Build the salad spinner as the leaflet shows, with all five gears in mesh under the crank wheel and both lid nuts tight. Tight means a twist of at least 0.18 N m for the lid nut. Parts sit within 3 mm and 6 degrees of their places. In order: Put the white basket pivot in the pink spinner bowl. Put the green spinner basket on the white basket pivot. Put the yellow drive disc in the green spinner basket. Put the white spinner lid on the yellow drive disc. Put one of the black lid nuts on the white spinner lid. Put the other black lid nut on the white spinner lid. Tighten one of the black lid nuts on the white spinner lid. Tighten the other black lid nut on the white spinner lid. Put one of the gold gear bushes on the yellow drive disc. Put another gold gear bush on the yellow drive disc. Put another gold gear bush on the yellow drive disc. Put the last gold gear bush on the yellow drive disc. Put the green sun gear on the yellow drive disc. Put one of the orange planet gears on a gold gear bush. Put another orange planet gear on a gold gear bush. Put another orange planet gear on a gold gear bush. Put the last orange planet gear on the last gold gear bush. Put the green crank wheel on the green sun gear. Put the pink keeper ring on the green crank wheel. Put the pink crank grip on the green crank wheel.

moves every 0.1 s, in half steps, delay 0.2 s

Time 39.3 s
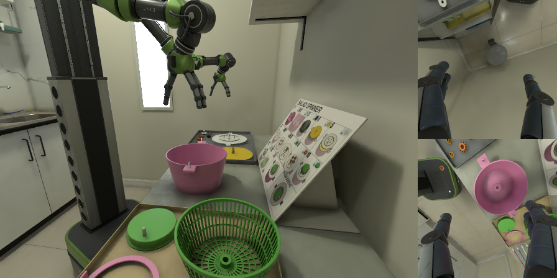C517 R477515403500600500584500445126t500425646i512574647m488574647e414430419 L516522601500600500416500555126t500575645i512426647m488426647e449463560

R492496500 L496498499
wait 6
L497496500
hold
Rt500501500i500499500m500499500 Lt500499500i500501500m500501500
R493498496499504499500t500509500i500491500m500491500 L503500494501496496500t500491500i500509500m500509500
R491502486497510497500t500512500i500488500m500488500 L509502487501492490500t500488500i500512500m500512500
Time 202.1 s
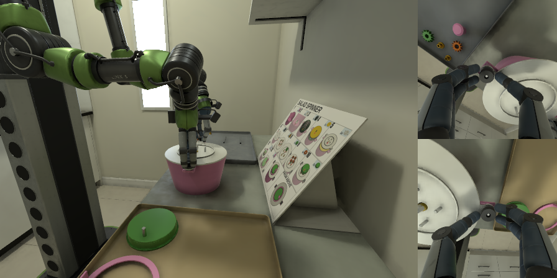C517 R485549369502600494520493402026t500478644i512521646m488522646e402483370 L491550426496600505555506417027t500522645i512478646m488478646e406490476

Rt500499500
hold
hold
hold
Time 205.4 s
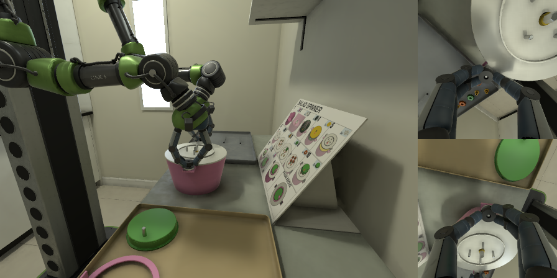C517 R485550368495600499401495486016t500483644i512515645m488517646e385489375 L490550425504600503416504446015t500517644i512484645m488484645e424484469

L499494501
R497496500
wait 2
R497496503500496500500t500509497i500494498m500492498 L497496500500496500500t500486494i500511496m500511496
R497496506500486500500t500503499i500498499m500497499 L497496500500486500500t500495498i500504499m500504499
R496496507500452500500t500499500i500501500m500501500 L497496500500454500500t500501500i500499500m500499500
R496496507500416500500t500498500i500502500m500502500 L500496500500418500500t500502500i500498500m500498500
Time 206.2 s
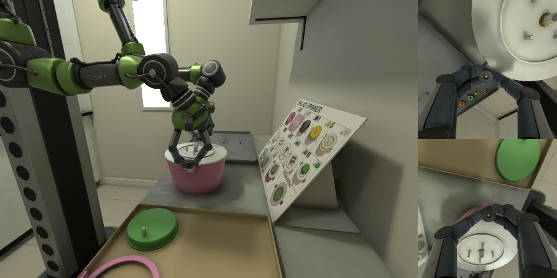C517 R485550368495600499401495484016t500483644i512515645m488517646e384489375 L490550425503600503417504445015t500517644i512484646m488484645e424484469

R495498506500388500500t500497500i500502500m500503500 L500496500500392500500t500503500i500497500m500497500
R496498504501376501500 L500498500500380500500
R497498503503372500500 L499498501500376500500
R499498501503372500500 L499500501499374499500t500501500i500498500
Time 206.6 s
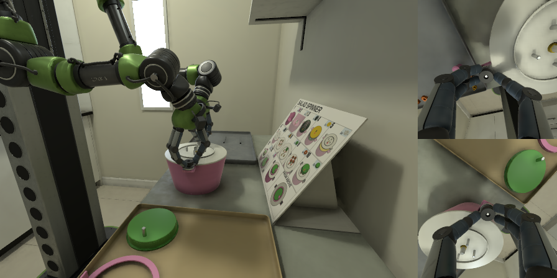C517 R485549369495600495419493442022t500480644i512518646m488519646e387489374 L490550425502600505449505414021t500520644i512482646m488480646e420486471

R499496501503370500500t500501500 L500498500499374499500t500502501i500497500m500499500
R499496501501370501500 L500498500499376499500t500502501m500498500
R496496502501370501500 L500498500499376499500t500503501
R496498502501378501500 L500498500500382497500i500498501m500498501
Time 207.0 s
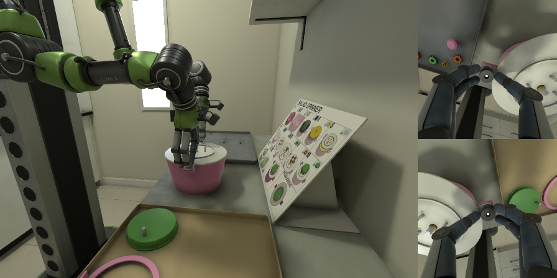C517 R485549369499600494479494402023t500479644i512519646m488520646e395486371 L491550426498600505519506402025t500521645i512479646m488479646e410489475

R496498502501414501500t500499500i500502500m500501500 L500498500500416497500
R496498502501452501500 L499496499499454499500
Ri500502500 L497498500499482499500
Rm500501500
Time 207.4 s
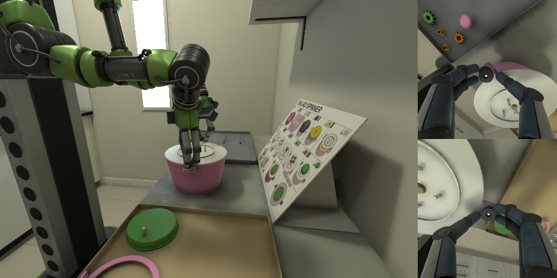C517 R484549369503600495540494409024t500479644i512520646m488521646e405482370 L491549426496600504571506429029t500524645i512477647m488477647e405490477

hold
Rt500499500i500501500m500501500
R500498500500502500500t500502501i500497501m500496500 L499500501500502500500t500496501i500506500m500505500
R500498500500504500500 L499500501500504500500
R500498500500508500500 L499498501500506500500t500495500i500506500m500506500
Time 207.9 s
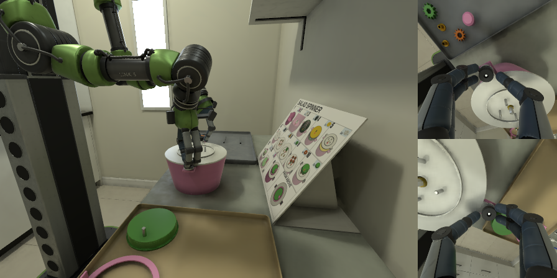C517 R484549369502600495545495411026t500479644i512521646m488522646e406481370 L491549426496600503574505433030t500524645i512477647m488477647e404490477

R499498501500512500500t500499500i500499500m500501500 L497498500500512500500t500497499i500503499m500503499
R499498501500532500500t500505498i500496498m500496499 L499498499500532500500t500490496i500508497m500508497
R499498501499566499500t500512495i500491496m500491497 L497498497500566500500t500487495i500510496m500510496
R501498501499598499500t500518493i500486495m500485495 L496498499500596500500t500487495i500511497m500510497
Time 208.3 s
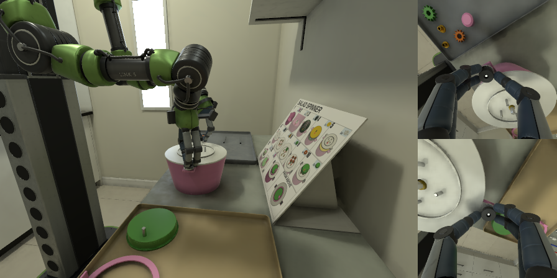C517 R484549369502600495541495409022t500480645i512519647m488519646e406481370 L491550426496600503572505430020t500519646i512482647m488482647e404490477

R500498500500616500500t500514494i500489496m500489496 L496498499499614499500t500486494i500512496m500511496
R501498499501624499500t500515494i500488496m500488496 L496498499499620499500
R501498499501626499500t500517492i500487495m500486494 L496498499499624499500t500486495i500511496
R501498499500628497500t500519491i500486495m500484494 L496496499497624500500t500487495m500510497
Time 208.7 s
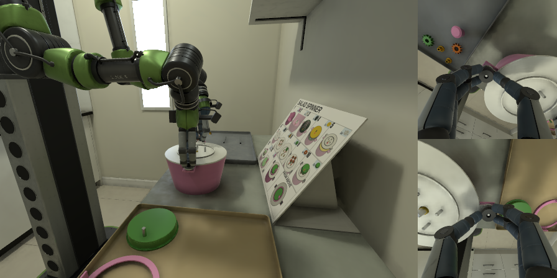C517 R485549369499600493497493400016t500483644i512516645m488517646e400484370 L490550426498600505534506406016t500517645i512484646m488484646e407490476

R501498499500628497500 L496498499499624501500
R501498499498628496500t500520491i500485494 L496498502499624501500
R500498497498628496500m500483493 L496498502499624501500
R501496499500606494500 L496496502499602501500t500488496i500510497m500509497
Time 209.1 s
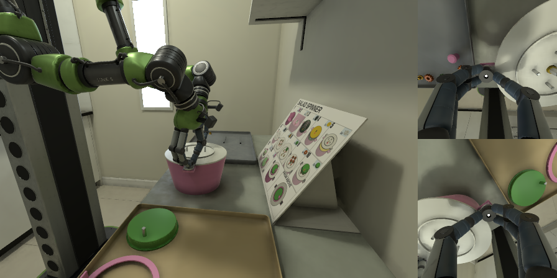C517 R485549369495600496431493428015t500484643i512515645m488517646e391487372 L490550425502600505464505407016t500517644i512484646m488484646e416487473

R500496500500568494500 L497496500499564501500
hold
Lt500489496i500510496
Lt500490496i500509496m500508497
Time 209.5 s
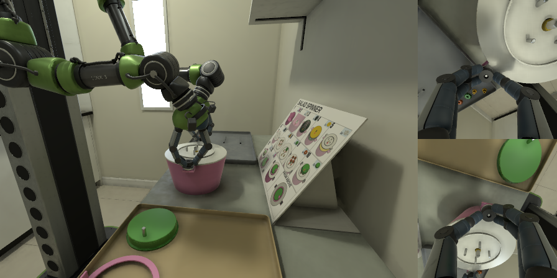C517 R485549368494600499402494481015t500484643i512515645m488517646e385489375 L490550426504600503418505443016t500517645i512484646m488484646e423484469

Lt500491497
Rt500515494i500488496m500487495 Lt500493498i500506498m500506498
R497496503500496500500t500505499i500496499m500495499 L497498500500496500500t500498499i500502499m500502499
R496496504500486500500t500499500i500501500m500501500 L497498500500486500500t500501500i500499500m500499500
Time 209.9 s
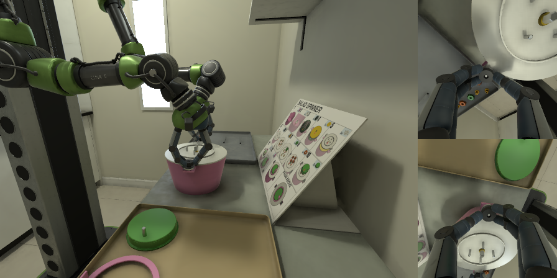C517 R486549368495600499401495486015t500484643i512515645m488517646e385489375 L490550426504600502416504446016t500517645i512484646m488483646e424484469

R495498506500452500500t500498500i500502500m500502500 L500498500500454500500t500502500i500498500m500498500
R495498506500416500500t500497499i500503499m500503499 L500498500500418500500t500503500i500497500m500497500
R496500504501388501500m500502500 L500498500500392500500t500504500i500496500m500496500
R497498503500376500500m500502500 L500498500500380500500
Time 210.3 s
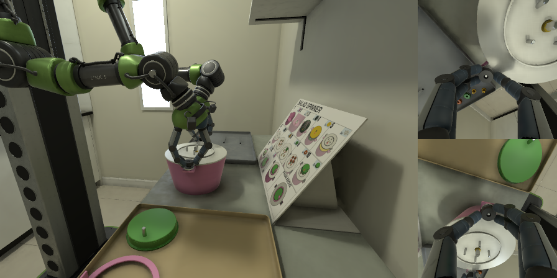C517 R485549368495600498404494471020t500481644i512518646m488518646e385489375 L490550425503600503424505435020t500519645i512482646m488481647e423485470

R497498503500372500500 L500498500500376500500i500497500
R497498503501370499500t500501500 L500500500500374500500t500502500i500498500
R499496501503370500500 L500498500499374499500m500499500
R497496500501370501500i500499500 L500498503499374499500i500499500
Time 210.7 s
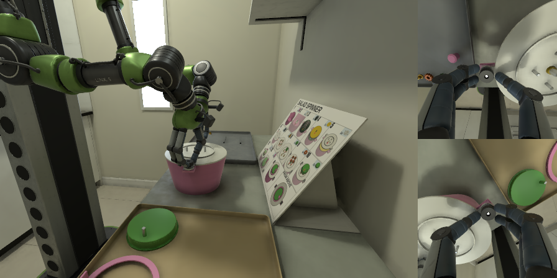C517 R485549369497600494445493417024t500480643i512520645m488520646e390488372 L490550426500600506482506402027t500523645i512478646m488478647e415488473

R497496500501372501500 L500498503499376499500
R496498502500378503500t500499501i500501501m500501500 L500498500499382499500
R496498502501412501500t500497501i500502501m500502500 L500498500500416497500
Ri500502501 L500496497500454497500
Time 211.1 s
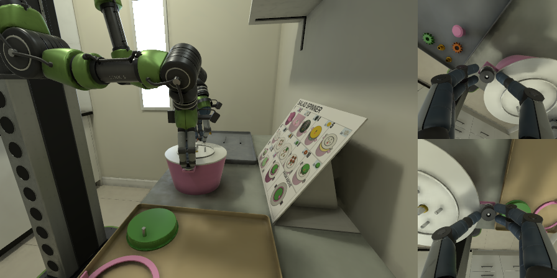C517 R484549369502600494516494402023t500480643i512520645m488521646e400484370 L491550426496600505552506415029t500524645i512477647m488477647e407490476

R497498500501482501500t500497501i500502500
Ri500502500m500501500
Rt500498501m500501501
hold
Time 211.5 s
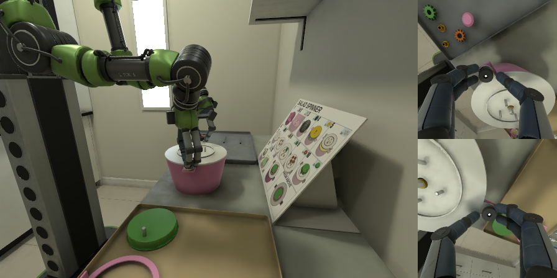C517 R484549369503600495544494410028t500477644i512522646m488522646e405482370 L491549426496600503574506433030t500524645i512477647m488477647e404490477

Rt500503501i500496501m500496501 Lt500496500i500505500m500505500
R499498501500504500500 L499500501500502500500
R499498501500508500500t500504500m500495500 L499500501500506500500m500505500
R499498501500512500500t500501500i500499500m500498500 L497500500500512500500t500496500i500504500m500504500
R500498500500532500500t500507498i500495498m500494498 L497498500500534500500t500498499i500502499m500502499
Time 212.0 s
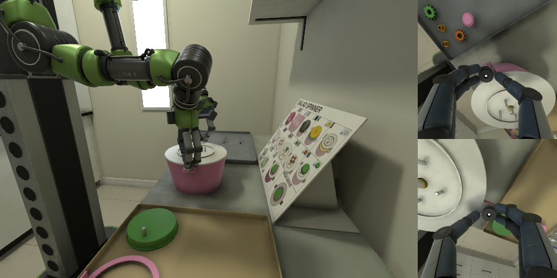C517 R484549369502600495544495410024t500479646i512520647m488520647e406481370 L491550426496600504573506432023t500521645i512481647m488480647e404490477

R500500500500566500500t500514495i500489496m500489496 L497498500500566500500t500491496i500507497m500508497
R501500501499598499500t500519492i500485494m500484494 L499498499499596499500t500487495i500510496m500511496
R501498501499616499500t500512495i500491497m500489496 L497498497499614499500t500487495
R503498500501624499500t500513495i500491497m500489496 L497498497497622500500t500485494i500510496m500511496
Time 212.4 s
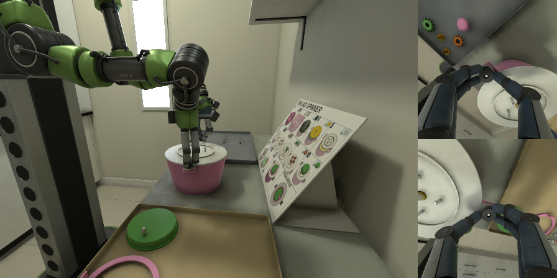C517 R485549369501600494521494402017t500483645i512516646m488518646e404482370 L491550426496600505555506417017t500518644i512484646m488483646e405490477

R501498499501626499500m500488496 L497498497497624500500t500483493i500512496m500513495
R503498497501628499500 L497498497497624500500t500481492i500514495m500515494
R503498497500628497500 L497498497497624500500t500481491i500515494m500516493
R500498497500628497500 L496498499499624501500
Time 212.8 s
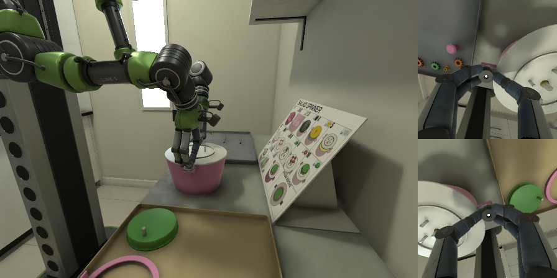C517 R485549369497600495453494412016t500483644i512516646m488517646e395486371 L490550425501600506490506401016t500517644i512484645m488484646e412489475

R500498497500626497500 L496496499499624501500t500482492m500516494
R501498499501604496500 L496496499500602503500
R501496499500566494500 L496496499500564503500
hold
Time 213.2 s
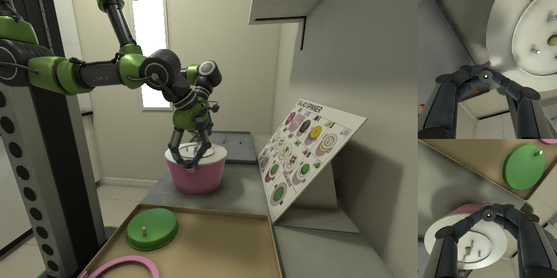C517 R485550368494600498406493466016t500483644i512516646m488517646e387488374 L490550425504600503428505431015t500516643i512484645m488484646e421486471

L497498500500510500500
Rt500511495i500491497m500489496
hold
Rt500508497i500493498m500492497 Lt500486494i500511496m500512495
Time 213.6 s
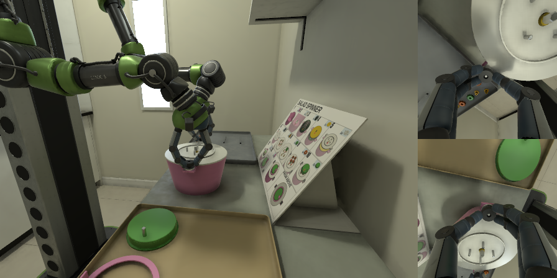C517 R486549368495600499401495485016t500484644i512516646m488517646e385489375 L490550425504600502416505446015t500516643i512484645m488483646e424484469

R497498503500496500500t500503499i500498499m500497499 L497496500500496500500t500495499i500504499m500504499
R496498504501486501500t500499500i500501500m500501500 L497496500500486500500t500501500i500499500m500499500
R496498504500452503500t500498500i500502500m500502500 L500498500500454500500t500502500i500498500m500498500
R495498506500416503500t500497500i500503500m500503500 L500498500500418500500t500503500i500497500m500497500
R496498504500388500500t500497500i500503500m500504500 L501498501500392500500
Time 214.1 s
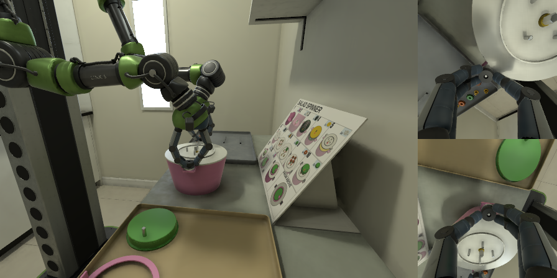C517 R486549368495600499402495483018t500483644i512518646m488518646e385489375 L490550425504600503417505444017t500517644i512483646m488482646e424484469

R497498503501376499500 L500498500500380500500
R497498503501372499500 L499498501500376500500
R497498503501372499500t500498500i500502500 L500498500500374500500
R499498501501372501500t500498501 L500498500499374499500
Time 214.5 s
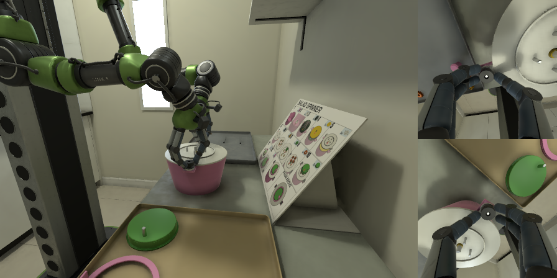C517 R485549368495600495425493435025t500479644i512521646m488522646e389488373 L491550425502600505457505410023t500520644i512481646m488479646e418487472

R497498500501372501500t500498501 L501498501499376499500
R497498500501370501500t500498501 L499498501499376499500
R496496502501378501500i500501500 L499498501499382499500
R497496503501412501500 L499498499497416497500
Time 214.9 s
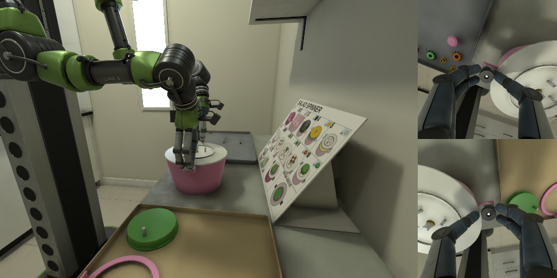C517 R485550368500600493488493401029t500477645i512522646m488523646e398485370 L491550425498600506527506404023t500521644i512480646m488479646e409489476

R497496503501452501500 L500498497497454497500
Li500499500m500499500
Lt500501500i500498500
Lt500502500m500498500
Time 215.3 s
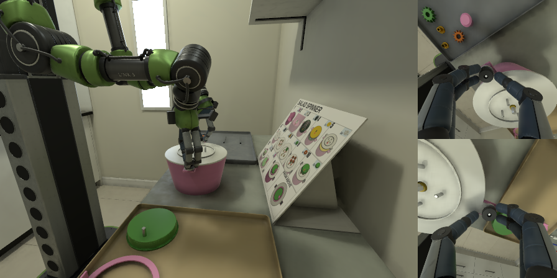C517 R485549369503600495542494410030t500476646i512523646m488523646e406481370 L491549425496600503572505431024t500521644i512480646m488479646e404490477

Lt500503501i500498500
Rt500505500i500496500m500495500 Lt500498501i500503500m500504500
R497500500500504500500 L497498503501502501500t500498501i500503501
R497500500500508500500t500505500i500496500 L497498503500506500500t500496501
R497500500500512500500t500503500i500496500m500501500 L499498501500512500500t500496500i500504500m500504500
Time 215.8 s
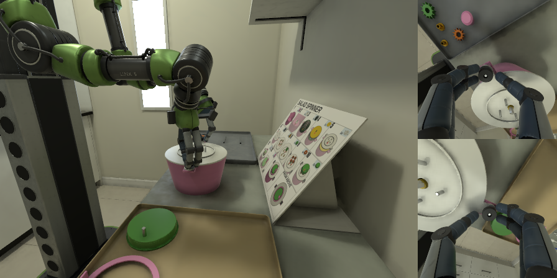C517 R485549369503600495544494411029t500477646i512523646m488522646e406481370 L491550425496600503574505433027t500523645i512479646m488478646e404490477

R500498500500532500500t500503499i500498500m500498499 L497500500500534500500t500495498i500503499m500504499
R501498501500566500500t500509497i500494498m500492498 L497500500500566500500t500489495i500508497m500509497
R503498500500598500500t500513494i500490496m500488496 L497500500500596500500m500508497
R503498500500616500500t500510496i500493497m500491497 L497498500499614499500t500489496i500507497m500508497
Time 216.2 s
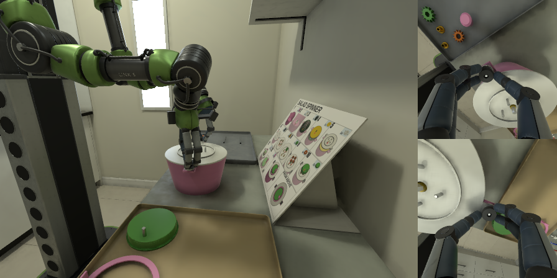C517 R485549368502600495537494407021t500482645i512519647m488520647e405482370 L491550425496600503568505427019t500519645i512482647m488482647e405490477

R501498499500624497500t500511496i500492498m500491497 L496498499499622499500t500487495i500508497m500510497
R501498499500626497500t500513495i500491498m500490497 L496498499499624499500t500484493i500510496m500512495
R501498499500628497500t500516494i500490497m500488496 L497498500497624500500t500481492i500512496m500514495
R501498499500628497500t500516493i500489496m500488496 L497498500497624500500t500481491i500513495m500515494
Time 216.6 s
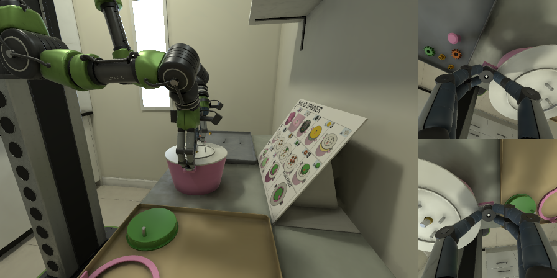C517 R485550368498600494479494403017t500483644i512517645m488517646e398485370 L491550425499600506517506402017t500518644i512484645m488484646e409489475

R501498496500628497500t500515494i500490496 L496496502499624501500t500480491i500514495m500516494
R501498496500628497500t500514494i500491496m500489496 L496496502499624501500
R500496497500606494500t500513495i500492497 L496496502499602501500
R500496497500566494500 L496496502500564503500
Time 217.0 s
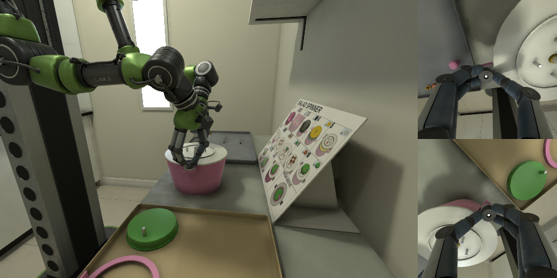C517 R486550368494600496419493442016t500484644i512516646m488517646e389488373 L490550425503600504449505414015t500517644i512485645m488484645e418487472

Lt500483493i500512496m500514495
R500496500499510499500 L497496500501510501500t500487495i500508497m500510496
hold
hold
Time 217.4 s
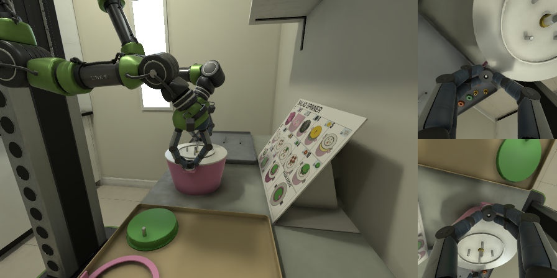C517 R486550367495600499401495484016t500484644i512517646m488517646e385489374 L490550425504600502417505445015t500517644i512484645m488484646e424484469

Li500509497
Rt500510497i500493498m500492498 Lt500490497i500507498m500508498
R497498503500496500500t500503499i500498499m500497499 L499498501500496500500t500497499i500502499m500503499
R496498504500486500500t500499500i500501500m500501500 L497498500499486499500t500501500i500499500m500499500
R496498504500452500500t500498500i500502500m500502500 L499498501500454500500t500502500i500498500m500498500
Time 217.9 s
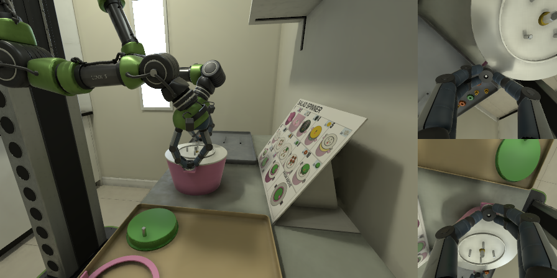C517 R486550367495600499401495486016t500484644i512517646m488517646e385489375 L490550425504600503416505446016t500517644i512484646m488484646e424484469

R496498504500416500500t500497500i500503500m500503500 L500498500500418500500t500503500i500497500m500497500
R496498504500388500500t500497500i500503500m500504500 L500498500500392500500i500497500
R496498504500376500500m500503500 L500498500500380500500
R497498503501372501500 L499498501500376500500
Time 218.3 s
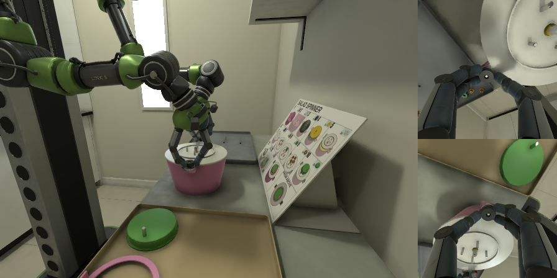C517 R486549368495600497407494464022t500481645i512519646m488519646e386489374 L490550425503600504430505429021t500520644i512482646m488481646e422485470

R497498503503370500500t500498500i500501500m500501500 L499498501500376500500t500501500i500498500m500498500
R499498501503370500500t500498500i500501500m500501500 L500498500499376499500t500502500i500497500m500498500
R497498500503372500500t500497500i500501500 L500498500499376499500t500502501m500498501
R497498500501372501500i500501500m500501500 L500498500499374499500t500502501i500498501
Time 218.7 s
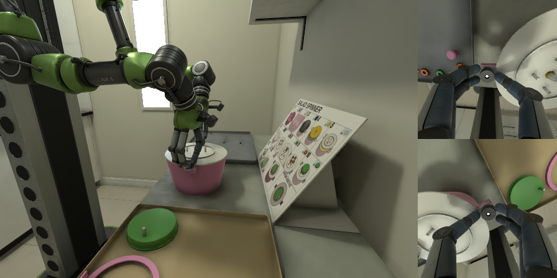C517 R485550368497600494453493412026t500479645i512522646m488522646e393487371 L490550425499600506491506401024t500521644i512480646m488480646e413488474

R496496502501378501500 L500498500499382499500
R496496502501412501500 L500498500498416496500m500499500
R497496503501452501500 L499498499498454496500
hold
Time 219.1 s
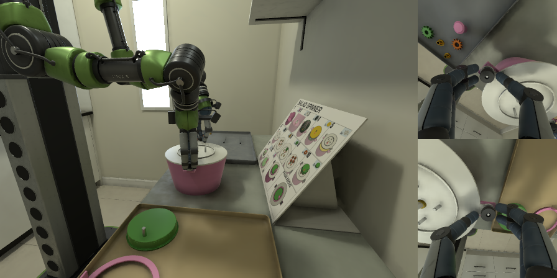C517 R485550368502600494524494403030t500476645i512523646m488523646e403483370 L491550425495600505559507419029t500524645i512477647m488477647e406490476

hold
hold
hold
hold
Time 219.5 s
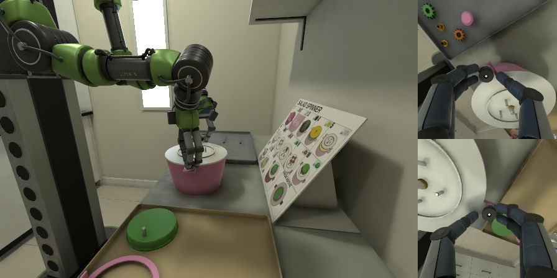C517 R485549368503600495544495410030t500476645i512523646m488523646e406481370 L491550425496600503574505433030t500524645i512477647m488477647e404490477

hold
R497500500 L499502501
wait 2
R499500499
hold
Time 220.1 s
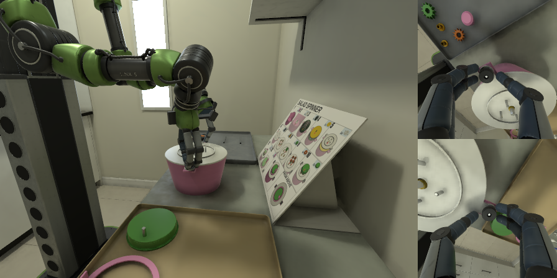C517 R485550368502600495544495410030t500476645i512523646m488523646e406481370 L491550425496600503574505432030t500524645i512477647m488477647e404490477

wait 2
R499498501500502500500t500504500i500496500m500495500 L497498500500502500500t500495500i500506500m500505500
R499498501500504500500 L497498500500504500500
R499498501500508500500i500496500 L497498500500508500500t500495500i500506500m500505500
R499498501500518500500t500504500i500496500m500496500 L499498501500518500500t500498499i500502499m500502499
R499498501500550500500t500499500i500501500m500499500 L497500500500550500500t500491497i500508498m500508498
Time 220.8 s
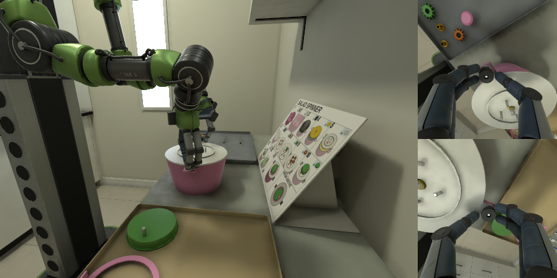C517 R485550368502600495543495410025t500478645i512520646m488520646e407481369 L491550425496600503573505432024t500521645i512480647m488480647e404490477

R499500501499584499500t500505499i500496499m500495499 L497500500500582500500t500485494i500512496m500512496
R500498503499608499500t500512495i500490496m500489496 L496498499500608500500t500482493i500514495m500513495
R500498503501620499500t500522491i500483494m500482493 L496498499500618500500i500511495m500513495
R501498501501624499500t500521490i500484494m500483493 L496498499499622499500t500485494i500510496
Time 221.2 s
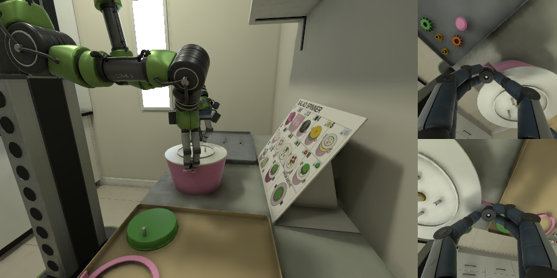C517 R485550368501600494521494402021t500480645i512519646m488518647e404482370 L491550425497600505555506417016t500518645i512485646m488483646e405490476

R503498500501628499500t500520491 L497498500497624500500t500486495m500511496
R501496499500628497500t500519492 L497498500497624500500t500487495i500508497
R501496499500628497500t500518492m500485494 L497498500499624501500
R500496497498628496500i500486495 L499498501500624500500t500488495m500510496
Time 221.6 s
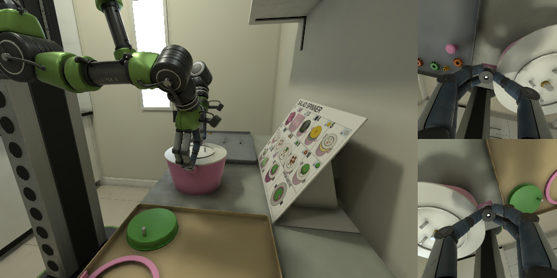C517 R486550368496600495453494412015t500483644i512516645m488516646e394486371 L490550425501600506490506401015t500517644i512486646m488483646e412488474

R501496499498620496500 L497498503500616500500t500488496
R501496499500586494500t500517493 L497498503500584500500
Ri500487495m500486494
R500496500500518497500 L499498501501518501500
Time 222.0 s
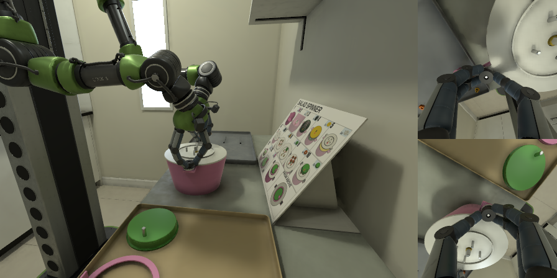C517 R486550368494600498406493466016t500483644i512516646m488516646e387489374 L490550425504600503428505430015t500517644i512485646m488483646e421485470

hold
hold
hold
hold
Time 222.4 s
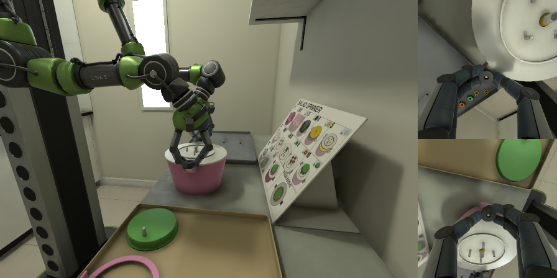C517 R486550368495600499401495485016t500483644i512516646m488516646e385489375 L490550425504600502416505446015t500517645i512485646m488484646e424484469

R499498501500496500500t500508497i500493498m500493498 L496498502500496500500t500494498i500504499m500505499
R497498503500486500500t500501500i500499500m500499500 L496498502500486500500t500501500i500501500m500501500
R497498503500452500500t500499500i500501500m500502500 L496498502500454500500t500502500i500499500m500498500
R496498504500416500500t500498500i500503500m500503500 L499498501500418500500t500503500i500497500m500497500
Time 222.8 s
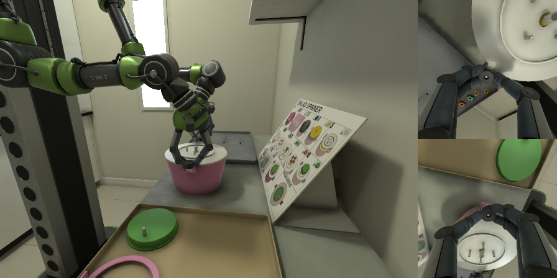C517 R486550368495600499401495484016t500483644i512516646m488516646e385489375 L490550425504600502416504445016t500518645i512485646m488483646e424484469

R496498504500390500500t500497500i500503500m500504500 L499500501500392500500t500503500i500496500m500496500
R496498504500376500500m500503500 L500500500500380500500t500503500i500496500
R497498503500372500500 L500500500500376500500t500503500
R497498503501370501500i500502500m500502500 L500500500500374500500
